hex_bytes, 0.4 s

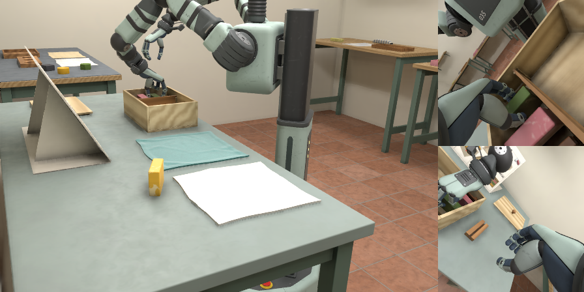R -262 241 1731, 0 100 0, -90 0 -43, 27, tips 13 19 104, 17 59 105, 3 59 105, -10 59 102. L -228 363 1531, 2 100 1, -89 2 -46, 29, tips 13 -16 104, 20 -58 106, 6 -58 106, -8 -36 47. Base. Camera 423, 1 34 94, 100 -2 0

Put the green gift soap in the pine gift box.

800800800800800800A8B8008008008008008008008008008008008007F67F97C7800800800A007FE80E7FF800800800800800800800800800800800800
